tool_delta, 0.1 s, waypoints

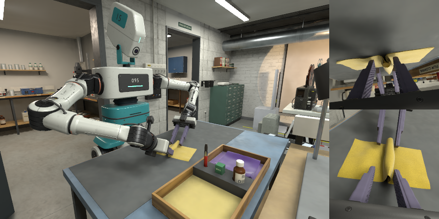R 5 341 684, 38 57 73, 89 0 -46, 41. L 59 340 784, -38 57 -73, 89 0 -46, 41. Base. Camera 364, 0 20 98, 100 1 0

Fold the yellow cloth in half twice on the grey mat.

R496501502501499501500 L505500503500501500500 B500500500
